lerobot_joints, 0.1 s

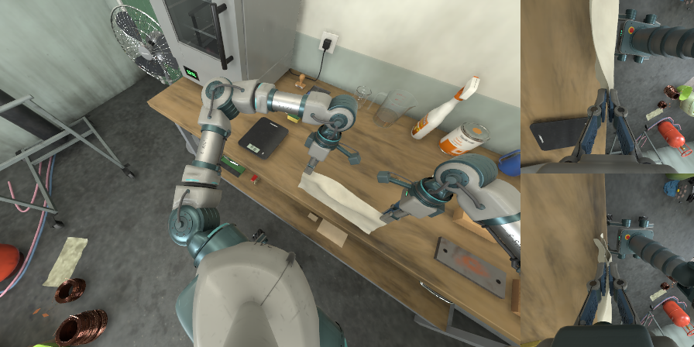R joints 119 39 -96 103 -60 101 -30, 423 -158 1072, -19 -2 -98, -98 -9 19, 3. L joints 117 34 -91 105 -58 98 -11, 404 106 1074, -19 -2 -98, -98 -10 19, 3. Torso joints 306. Base. Camera 82 42 1590, 34 31 -89, 66 -75 0
{"right_j1.pos": 119.2, "right_j2.pos": 38.8, "right_j3.pos": -96.0, "right_j4.pos": 103.3, "right_j5.pos": -59.9, "right_j6.pos": 100.7, "right_j7.pos": -29.8, "right_grip.pos": 3, "left_j1.pos": 116.8, "left_j2.pos": 34.0, "left_j3.pos": -91.5, "left_j4.pos": 104.9, "left_j5.pos": -58.4, "left_j6.pos": 98.2, "left_j7.pos": -11.2, "left_grip.pos": 3, "t1.pos": 306.4, "forward.pos": 0.0, "left.pos": 0.0, "turn_left.pos": 0.0}

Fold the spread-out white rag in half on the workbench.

{"right_j1.pos": 122.3, "right_j2.pos": 42.8, "right_j3.pos": -95.7, "right_j4.pos": 112.3, "right_j5.pos": -57.2, "right_j6.pos": 99.0, "right_j7.pos": -24.9, "right_grip.pos": 6, "left_j1.pos": 119.6, "left_j2.pos": 35.6, "left_j3.pos": -90.9, "left_j4.pos": 112.5, "left_j5.pos": -55.6, "left_j6.pos": 96.0, "left_j7.pos": -5.6, "left_grip.pos": 0, "t1.pos": 305.9, "forward.pos": 0.0, "left.pos": 0.0, "turn_left.pos": 0.0}
